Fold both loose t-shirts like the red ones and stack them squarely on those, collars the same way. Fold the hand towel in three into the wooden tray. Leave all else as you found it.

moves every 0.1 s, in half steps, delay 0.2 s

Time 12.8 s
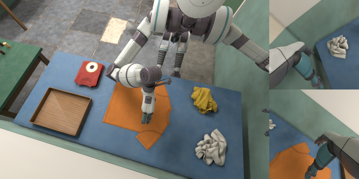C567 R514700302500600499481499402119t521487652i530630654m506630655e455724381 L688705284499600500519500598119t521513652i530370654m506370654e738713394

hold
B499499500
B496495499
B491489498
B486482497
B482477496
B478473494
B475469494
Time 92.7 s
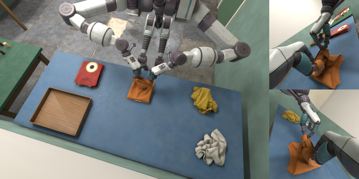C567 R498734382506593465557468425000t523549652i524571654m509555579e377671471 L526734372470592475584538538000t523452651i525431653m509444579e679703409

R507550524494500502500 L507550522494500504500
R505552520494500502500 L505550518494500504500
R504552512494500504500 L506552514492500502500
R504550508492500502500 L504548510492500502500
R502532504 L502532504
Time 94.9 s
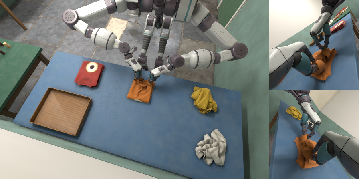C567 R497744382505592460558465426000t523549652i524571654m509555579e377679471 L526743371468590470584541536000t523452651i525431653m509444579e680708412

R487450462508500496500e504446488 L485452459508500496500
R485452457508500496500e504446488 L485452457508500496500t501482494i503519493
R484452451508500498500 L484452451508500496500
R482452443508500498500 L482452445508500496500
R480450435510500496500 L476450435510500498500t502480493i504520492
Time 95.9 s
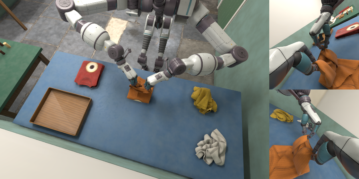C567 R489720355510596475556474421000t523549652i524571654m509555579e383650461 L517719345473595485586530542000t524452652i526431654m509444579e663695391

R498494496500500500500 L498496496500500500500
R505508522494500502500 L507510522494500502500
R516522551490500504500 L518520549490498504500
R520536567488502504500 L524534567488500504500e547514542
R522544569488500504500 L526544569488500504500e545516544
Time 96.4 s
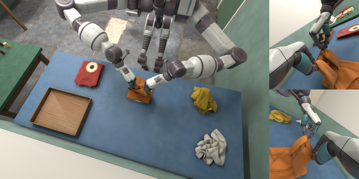C567 R489720355510596475556474421000t523549652i524571654m509555579e383650461 L517719345473595485586530542000t522452652i525431654m509444579e663695392

R520548561490500504500 L522548561490500504500e541520541
R514552547490500504500 L516554549492500504500e531526537
R511556534490500504500 L511554534490500504500e525528533
R509558526490500504500 L507558526490502504500
R507560524490500504500 L507560522492502504500
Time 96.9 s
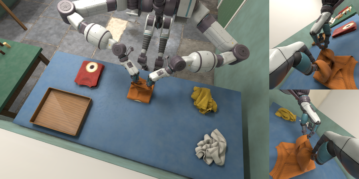C567 R493731369507594466557468424000t523549652i524571654m509555579e378664466 L522731358471592475584537539000t522452652i525431654m509444579e673701402

R505558520490500502500 L509558520492500504500
R505556518492500502500e498548508 L507556520492500504500
R505556518492500502500 L505554520492500502500
R505548516492498504500 L505548516492500502500
R504532512 L504530510
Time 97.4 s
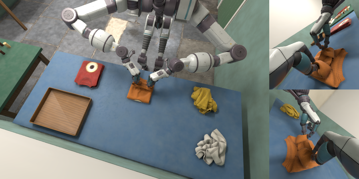C567 R495746374504591459557464427000t523549652i524571654m509555579e378678468 L524746363468589469583542535000t522452652i525431654m509444579e676709409

hold
hold
hold
R496472490504500498500 L496474490504500498500
R495444480508500496500 L493446482508500496500
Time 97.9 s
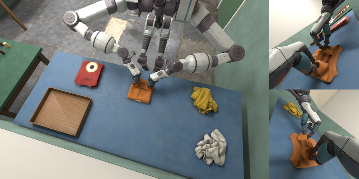C567 R495750375504590457558463428000t523549652i524571654m509555579e378682469 L524749364468589467583543535000t522452652i525431654m509444579e677712411

R493420474512500496500e500422486 L491422476512500496500e485446459
R493416474514500496500e502410486 L491416476514500496500
R491412470514500494500e506408488 L491412470514500496500
R491416468514500494500 L489416468514500494500
R487428464516500495500 L487428462514500494500
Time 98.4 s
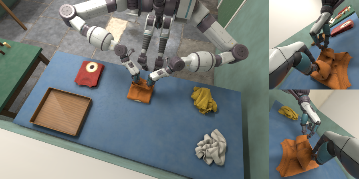C567 R494732369507594466557468424000t523549652i524571654m509555579e378665467 L522732359470592475584538538000t522452652i525431654m509444579e673701402

R485444455516500495500 L483444455514500494500
R482462441514500496500 L480462443514500494500
R478472425510500496500e523448469 L474472427512500496500
R471482411510500496500 L469482411510500496500e445486454
R467486401510502496500 L465486401508500496500e438486452
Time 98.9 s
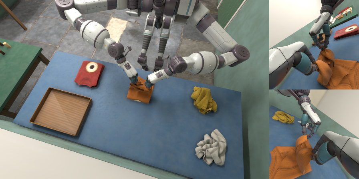C567 R490719357511597477556475421000t523549652i524571654m509555579e383648461 L518718347474596487586529542000t523452652i525431654m509444579e664694392

R465490397510502496500 L463488397508498496500e434490454
R467496399510500496500 L465496399508498496500e433496458
R467502403508500496500 L465502403508498496500
R469512407508500498500 L467512407508500496500
R471520411508500498500 L467518411508500498500
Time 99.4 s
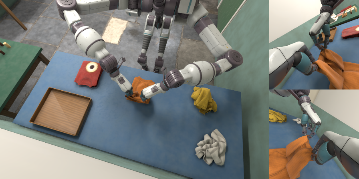C567 R482717332514598486555481419000t523549652i524571654m509555579e391644448 L509716323477597496587522545000t522452652i525431654m509444579e647692380

R473524413508502496500 L471524413506498498500
R475528419508502496500e532544449 L473528419506498496500e433502474
R474532425506500498500e536540449 L474530425506498496500e433500476
R476536431506500498500 L476534431506500496500e433504480
R478540435506502498500 L478540435506500498500e435508482
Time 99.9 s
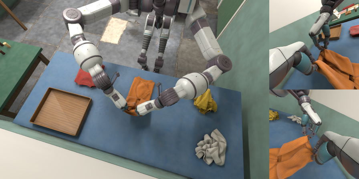C567 R475723311516598495555486418000t523548652i524570654m509555579e399656434 L501722302480598504587516546000t522452652i525431654m509444579e628693372

R482540441506502498500 L480542439506498498500
R486534451506500498500 L484536449504498498500
R496510486500500500500 L494510486
R507484522496500502500 L507484524496500500500
R514464549492502504500e465460539 L520464549492500502500
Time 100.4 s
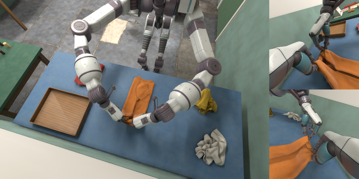C567 R471731298519598500555490417000t523548652i524570654m509555579e407666424 L497730289481598510588512547000t522452652i525431654m509444579e614695369

R518458557492500504500e465456541 L522458557490500502500
R518462557492500502500 L522464555492500502500
R518470557494500502500e467458543 L518472555494500504500
R518474561494500502500e470456545 L520476559494500504500e561492520
R522474567494500502500e472458545 L524476567494500504500e561490522
